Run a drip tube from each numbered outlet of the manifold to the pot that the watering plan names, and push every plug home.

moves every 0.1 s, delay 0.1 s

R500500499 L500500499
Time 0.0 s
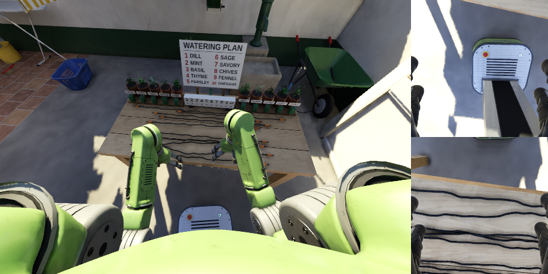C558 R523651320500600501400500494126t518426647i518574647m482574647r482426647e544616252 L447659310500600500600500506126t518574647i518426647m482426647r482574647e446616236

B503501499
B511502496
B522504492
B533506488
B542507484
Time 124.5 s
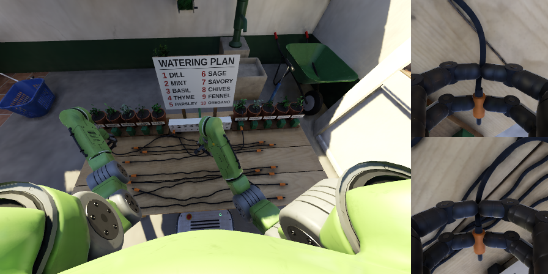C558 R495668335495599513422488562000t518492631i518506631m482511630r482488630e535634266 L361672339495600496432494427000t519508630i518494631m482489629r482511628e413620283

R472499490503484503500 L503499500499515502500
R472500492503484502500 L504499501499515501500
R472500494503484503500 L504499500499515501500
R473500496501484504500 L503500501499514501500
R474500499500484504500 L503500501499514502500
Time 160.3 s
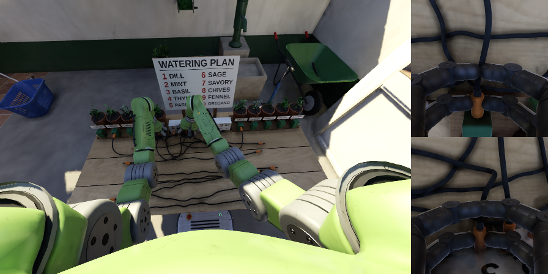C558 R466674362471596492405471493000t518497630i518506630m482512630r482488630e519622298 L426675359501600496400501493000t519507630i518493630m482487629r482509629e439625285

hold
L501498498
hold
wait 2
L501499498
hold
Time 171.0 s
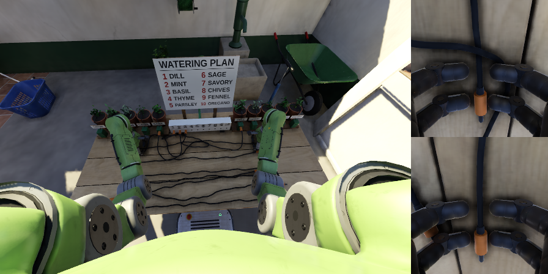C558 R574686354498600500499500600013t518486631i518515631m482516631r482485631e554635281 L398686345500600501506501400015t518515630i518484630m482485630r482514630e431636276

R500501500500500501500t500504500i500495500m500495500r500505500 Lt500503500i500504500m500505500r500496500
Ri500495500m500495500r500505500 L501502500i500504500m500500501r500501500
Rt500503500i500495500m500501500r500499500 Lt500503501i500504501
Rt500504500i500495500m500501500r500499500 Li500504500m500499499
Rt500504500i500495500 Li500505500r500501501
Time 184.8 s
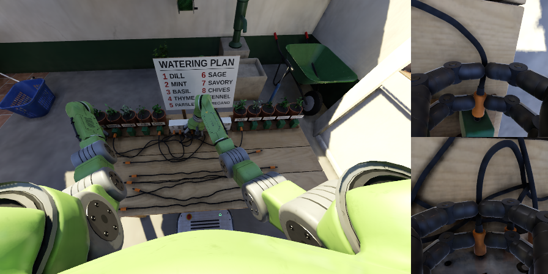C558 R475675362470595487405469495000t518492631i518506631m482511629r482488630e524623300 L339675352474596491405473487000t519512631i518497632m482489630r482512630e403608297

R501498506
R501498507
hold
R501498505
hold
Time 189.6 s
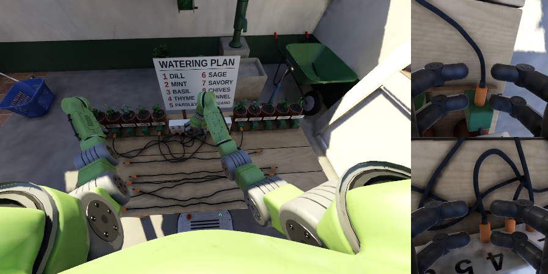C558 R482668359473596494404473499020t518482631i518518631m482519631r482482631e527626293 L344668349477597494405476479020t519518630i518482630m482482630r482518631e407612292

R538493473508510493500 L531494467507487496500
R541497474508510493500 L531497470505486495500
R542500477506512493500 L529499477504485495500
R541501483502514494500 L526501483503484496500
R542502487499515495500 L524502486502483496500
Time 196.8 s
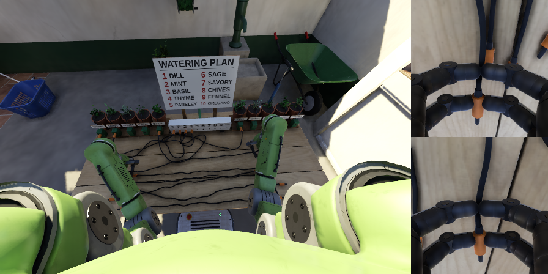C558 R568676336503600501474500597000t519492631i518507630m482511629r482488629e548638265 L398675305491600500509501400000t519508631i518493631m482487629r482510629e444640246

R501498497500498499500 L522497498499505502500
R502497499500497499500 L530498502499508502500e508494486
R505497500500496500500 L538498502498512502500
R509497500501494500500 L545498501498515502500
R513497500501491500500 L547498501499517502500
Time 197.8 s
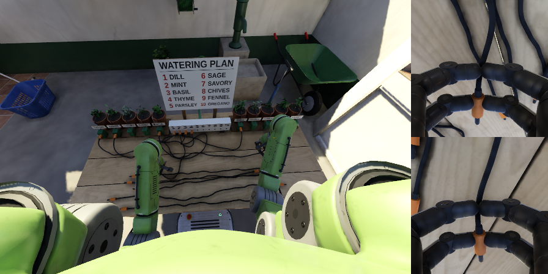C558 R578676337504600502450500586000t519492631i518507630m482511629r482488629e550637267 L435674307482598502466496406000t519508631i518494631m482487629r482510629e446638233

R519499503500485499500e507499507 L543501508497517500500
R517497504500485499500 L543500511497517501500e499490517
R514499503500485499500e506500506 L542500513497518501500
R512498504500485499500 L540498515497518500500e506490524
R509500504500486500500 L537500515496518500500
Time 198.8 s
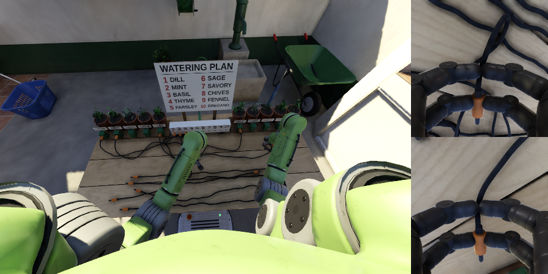C558 R591679344504600503411502545000t519492631i518507630m482511629r482488629e557636275 L474678322477597500418481446000t519508631i518494631m482487629r482510629e452633256

R507499511499485500500 L521498523496517500500
R506499512498485499500 L519498524495516501500
R505499512498486499500 L516498525495515502500
R503499512498487500500 L511499525496513501500
R501500512499489500500 L507499524497511501500
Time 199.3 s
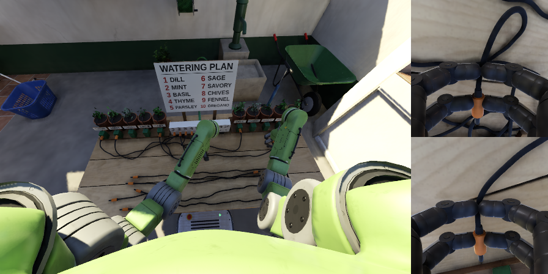C558 R594679350503600500402503521000t519492631i518507630m482511629r482488629e560633282 L483678335475597498407475472000t519508631i518494631m482488629r482510629e461629270

R501499513499489499500 L502500524497509501500
R501499514499490499500 L500501524497508501500
R500500516498491499500 L498502525498507501500
R499501517498491499500 L499502525498506501500
R498500518498492499500e504494519 L499503524498506502500
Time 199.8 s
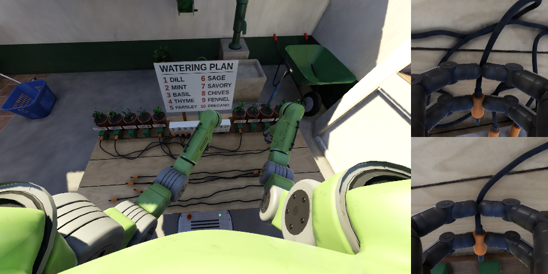C558 R595680358504600497400505503000t519492631i518507630m482511629r482488629e562629290 L484679348472596496405471487000t519508631i518494631m482488629r482510629e466624282

R499500516498493499500 L499503521499505501500e507489520
R499500512499495499500 L499503515500504501500
R499499507500497500500 L500500510
R498500502500499500500 L499501503500501500500
hold
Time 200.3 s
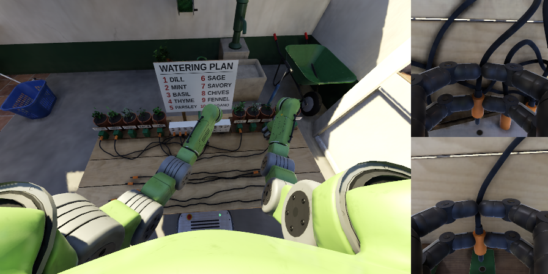C558 R595680364505600495400505495000t519492631i518507630m482511629r482488629e563626296 L484680356469595495405469493000t519508631i518494631m482488629r482510629e468620289

hold
hold
hold
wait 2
R499498498 L498499499
hold
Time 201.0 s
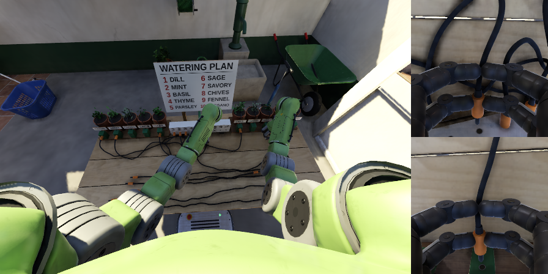C558 R595680364505600496400505495000t519492631i518507630m482511629r482488629e563626296 L484680356470595495405469493000t519508631i518494631m482488629r482510629e468620289

hold
hold
R499499499 L499500499
R498500500 L499500500
R498500501501500500500 L498500501501500500500
R498500501 L498500503
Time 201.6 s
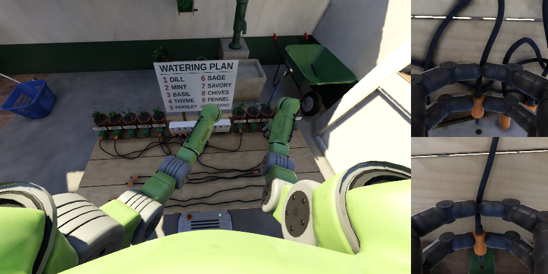C558 R595680364506600496400505495000t519492631i518507630m482511629r482488629e562626296 L483680356470595496405469493000t519508631i518494631m482488629r482510629e468621289

R498500502501500500500 L498500503501500500500
R498500503501501500500 L498499504
R499499504 L498499504501500500500
R499499503501500500500 L498499505
R499498503 L498499504
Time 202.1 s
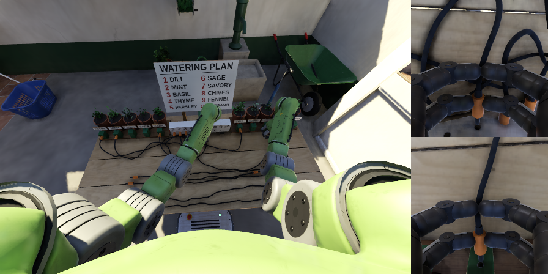C558 R594681366505600497400505496000t519492631i518507630m482511629r482488629e563625297 L483680358469595497405469493000t519508631i518494631m482488629r482510629e468620291

R499498504 L498499504
R499497505 L499499504
R499499499 L499500499
hold
R499499499 L499500497
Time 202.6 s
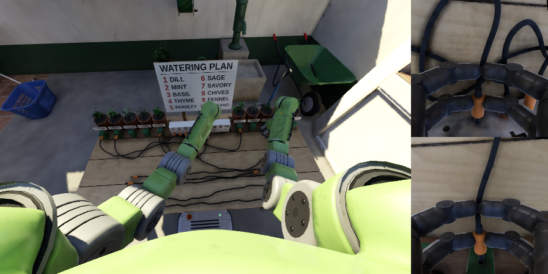C558 R594681367505600498400505496000t519492631i518507630m482511629r482489629e562625297 L482680360469595497405469493000t519508631i518494631m482488629r482510629e468620292

hold
hold
hold
hold
R500498499 L499499500
R500497498
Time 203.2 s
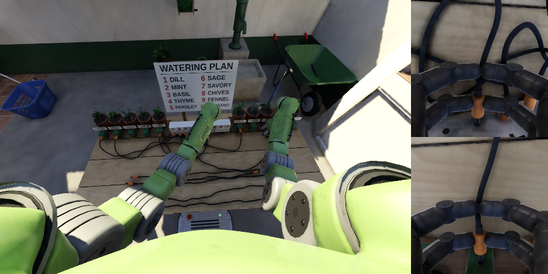C558 R594681367505600498400505496000t519492631i518507630m482511629r482489629e563625297 L482680360469595497405469493000t519508631i518494631m482488629r482510629e468620291

L499500500
R499498497 L499500500
R499497498 L498499501
R500496499 L498500501
R500497500 L498500501
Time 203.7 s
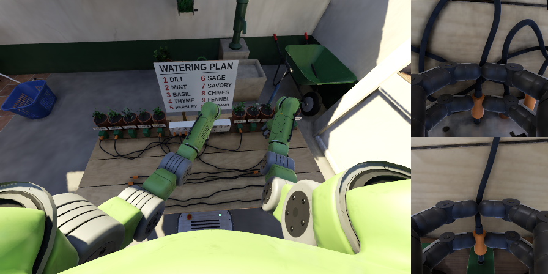C558 R594680366505600498400505496000t519492631i518507630m482511629r482489629e563625297 L482680360469595497405469493000t519508631i518494631m482487629r482510629e468619292

R500499501 L499500501
R499499502 L499499501
R499498503 L498499502
R498498503
R499499503 L498500502
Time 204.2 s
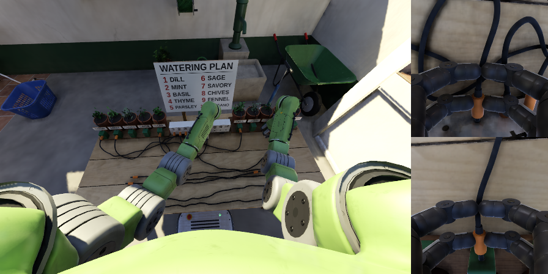C558 R594680368505600497400505496000t519492631i518507630m482511629r482489629e563624298 L482680361469595497405469493000t519508631i518494631m482487629r482510629e469619293

R499498502
R499498502 L498499501
R499498502 L498499501
R499498502
L499500501
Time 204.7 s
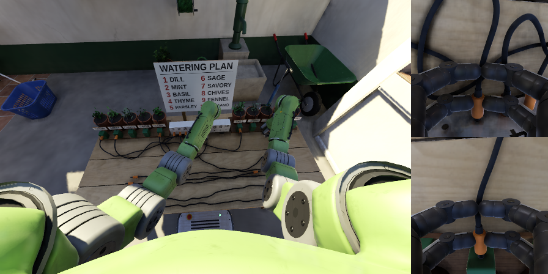C558 R594680369505600497400505495000t519492631i518507630m482511629r482489629e563624299 L482680362469595497405469493000t519508631i518494631m482487629r482510629e469619293

hold
R499498500
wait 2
L499499501
L499499502
L499499503
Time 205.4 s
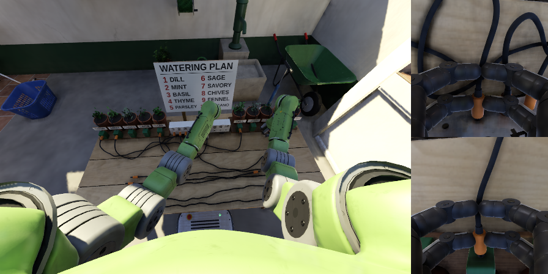C558 R594680369505600497400505496000t519492631i518507630m482511629r482489629e563624299 L482680362469595497405469493000t519508631i518494631m482488629r482510629e469619294

R499498500 L498499503
L498499503
L498498504
L498498505
L498498506
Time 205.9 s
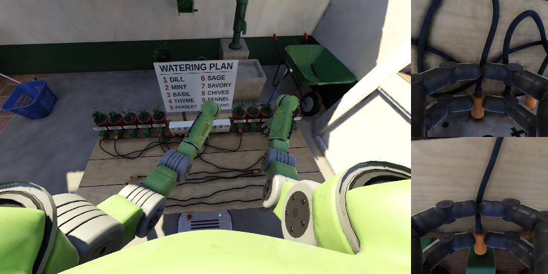C558 R594680369505600497400505496000t519492631i518507630m482511629r482489630e563624300 L482680363469595497405469493000t519508631i518494631m482488629r482510629e469618295

hold
L499499506
L499499505
L499499505
hold
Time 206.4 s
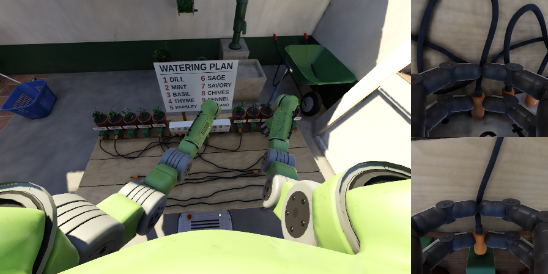C558 R594680369505600497400505496000t519492631i518507630m482511630r482488630e563624300 L482680364469595497405469493000t519508631i518494631m482488629r482510629e469617296

hold
L498499503
L498499501
L498499498
L499499497
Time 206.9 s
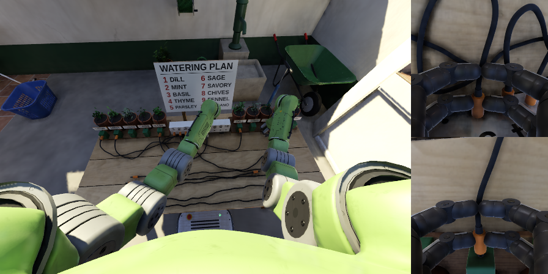C558 R594680369505600497400505496000t519492631i518507630m482511630r482489630e563624299 L482680364469595497405469493000t519508631i518494631m482488629r482510629e469618295

L499500497m500528479
hold
hold
hold
R499498501
R499499502
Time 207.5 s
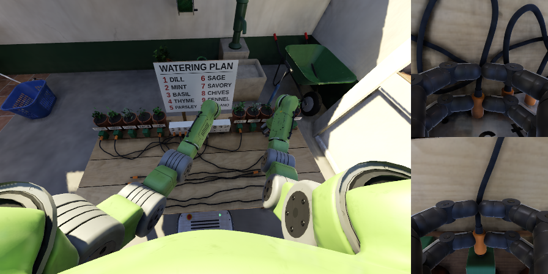C558 R594680369505600497400505496000t519492631i518507630m482511630r482489630e563624298 L482680363469595497405469493000t519508631i518494631m482488629r482510629e469618294

R499498502
R499498503
R499498503
R499497504
R499497504
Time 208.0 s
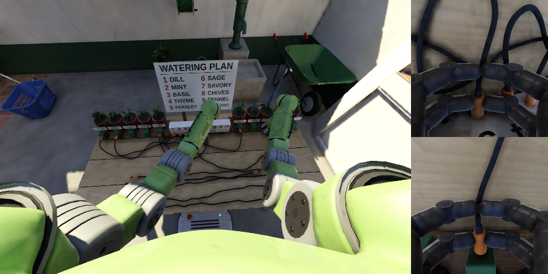C558 R594680370505600497400505496000t519492631i518507630m482511630r482489630e563623300 L482680363469595497405469493000t519508631i518494631m482488629r482510629e469618295

R499497505
R498497505
R498497505
R499497504
R499497504
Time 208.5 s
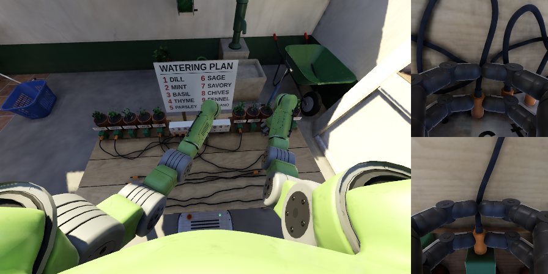C558 R594680371505600497400505496000t519492631i518507630m482511630r482489630e563623301 L482680363469595497405469493000t519508631i518494631m482487629r482510629e469618295

hold
hold
R499497501
R499497499
R499498497
R499498496
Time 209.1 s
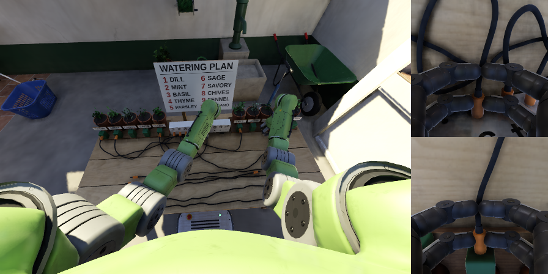C558 R594680370505600498400505496000t519492631i518507630m482511630r482489630e563623300 L482680363469595497405469493000t519508631i518494631m482488629r482510629e469618294

hold
R498498497
hold
R499498498
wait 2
Rm500472478
hold
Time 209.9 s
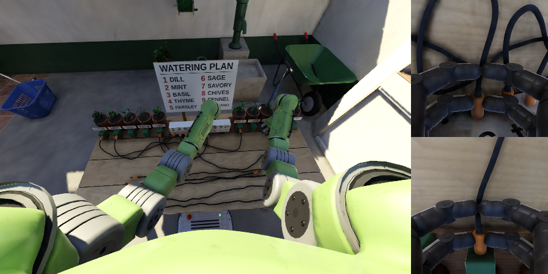C558 R594680370505600497400505496000t519492631i518507631m482511630r482489630e563623299 L482680363469595497405469493000t519508631i518494631m482488629r482510629e469618293

Rt500518486i500473478m500475481r500526481 Lt500482485i500527478m500526482r500475482
Rt500508493i500486490m500486491r500515491 Lt500492492i500513489m500515491r500487491
Rt500495498i500504498m500501499r500499499 Lt500505498i500495498m500500499r500502499
Rt500490500i500511500m500507501r500494501 Lt500509499i500488500m500494501r500508501
Rt500490500i500513500m500508501r500493500 Lt499510501i500486501m500494502r500509502
R499499498m500507501r500493501 Lm500494502r500508502
Rt500498500i500504500m500503500r500497500 Lt500502501i500497501m500497501r500503501
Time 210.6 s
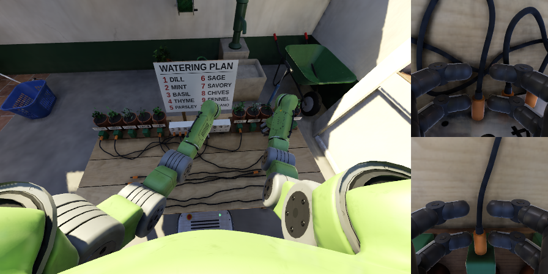C558 R594679370505600498400505496021t519481630i518518630m482518631r482482630e563623300 L482680362469595497405469493021t518519631i518481630m482482631r482518630e469618294

Rm500499500 Lm500499500
R499494498t500501500i500499500m500499500r500501500 L501493499t500499500m500501500r500499500
R500484496m500499500 L505483498i500501500
R499480490501503500500 L503478491502497498500
R497486481502508500500 L493480479504493496500
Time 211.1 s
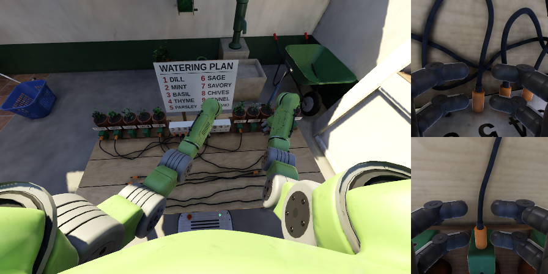C558 R594676369505600498400505496021t519482630i518518630m482518631r482481630e563623299 L484676362470595497405470492021t518518631i518482631m482482631r482518630e469617293

R494493471503512500500 L480487468505490495500
R493496463504515499500 L472491462505489494500
R493498461503516499500 L469496461504487495500
R494500465502516500500 L467498465503485496500
R495501472500516500500 L466500470502484497500
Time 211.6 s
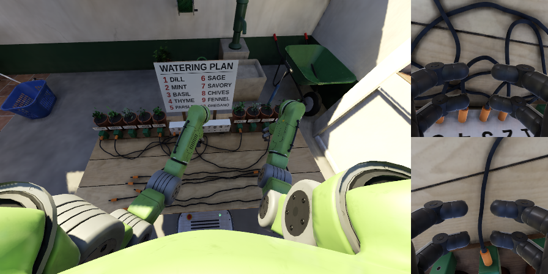C558 R592673354506600503402506519020t519482630i518518630m482518631r482482630e560630286 L473671347479598502406480472020t518518631i518482631m482482631r482518630e460625277

R496502476499516500500 L465502473501482498500
R495501479499516500500 L464503475500482499500
R495502479499517500500 L463504476501482499500
R495501480499517500500 L462504477501482498500
R494502480500517500500 L462505477501482498500
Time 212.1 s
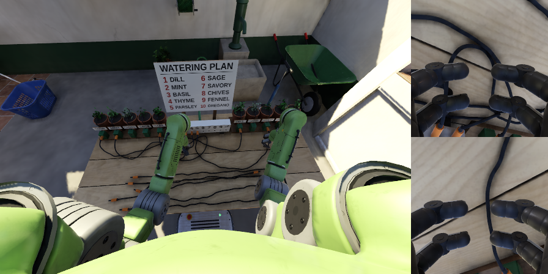C558 R590674341507600501413506550020t519482630i518518630m482518631r482482630e555635274 L454672332484599499420486442020t518518631i518482631m482482631r482518630e449631260

R494503481500516500500 L463505478501482498500
R495504482499516499500 L464505479501482499500
R495503483499516499500 L465504481501483499500
R495503484499516500500 L466504482502483499500
R495504484499516500500 L467504482502483498500
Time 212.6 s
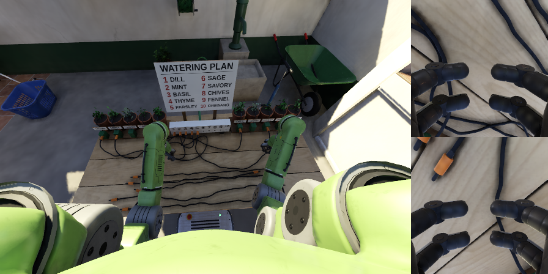C558 R587675333508600498429507571020t519482630i518518630m482518631r482482630e553637269 L437674323488599497439490422020t518518631i518482631m482482631r482518630e446633252

R496504484500516500500 L468504482501483498500
R496505483500517500500 L469506482501483498500
R496505484500517500500 L471507482500482499500
R496506484499516500500 L473508482500482499500
R496507483499516501500 L474508483499483499500
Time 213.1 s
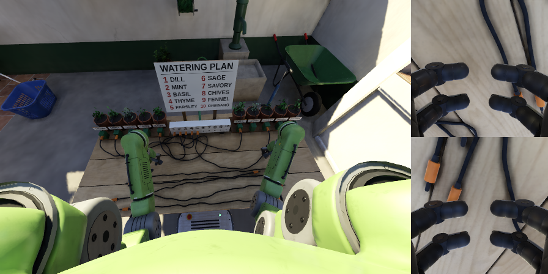C558 R585678325507600496453507588020t519482630i518518630m482518631r482482630e550639263 L422677314493600496466494406020t518518631i518482631m482482631r482518630e445636245

R497508484499516501500 L475510484499483498500
R497510484498516501500 L476511485499483498500
R498510486498515501500 L478511486500484498500
R498509487499514501500 L481510487500485499500
R499507490500511501500 L485508489500488499500
